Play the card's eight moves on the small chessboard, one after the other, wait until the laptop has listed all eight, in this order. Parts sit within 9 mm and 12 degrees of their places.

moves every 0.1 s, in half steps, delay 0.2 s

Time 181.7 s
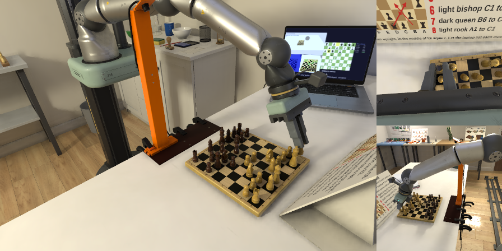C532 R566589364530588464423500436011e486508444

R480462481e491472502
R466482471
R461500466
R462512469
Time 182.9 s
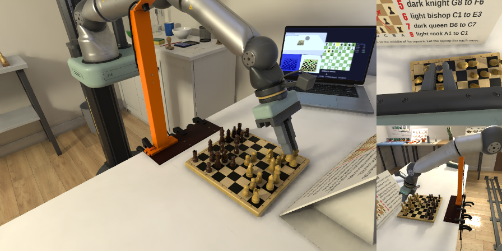C532 R555590355530588464423500436011e482505439

R502510499
R502522499
R500526500
R500524500
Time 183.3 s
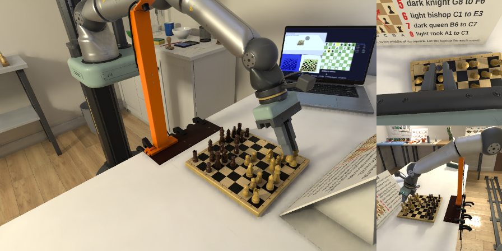C532 R556593355530588464423500436011e482507439

R500522500
R500518500
R500514500
R500510500
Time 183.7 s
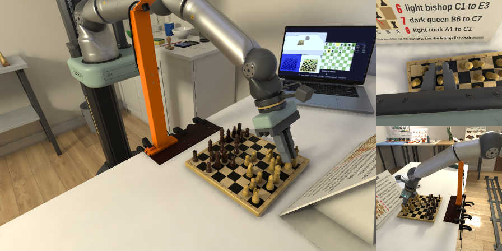C532 R556598355530588464423500436011e483510438

R500506500
R500502500500500500505
hold
hold
